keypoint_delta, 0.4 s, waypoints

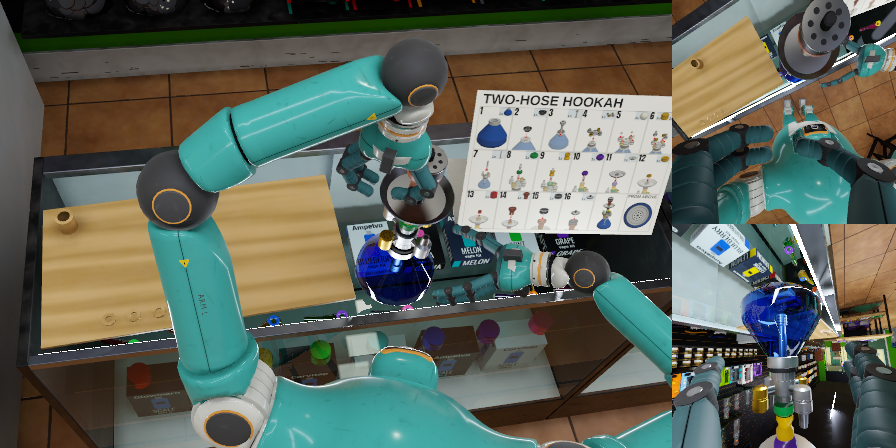R 288 1073 608, -86 43 28, -30 2 -95, 126, tips 0 -75 146, 12 74 147, -12 75 147. L 118 760 537, -2 100 3, 94 2 -34, 21, tips 0 20 129, 12 -18 130, -12 -19 130. Base. Camera 1190, 6 84 54, 100 -7 0

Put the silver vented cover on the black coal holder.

R534483490498501499500501498t500500499i500500500m500499500 L501500502504501496495500499t500501501i500499500m500500500 B499500500
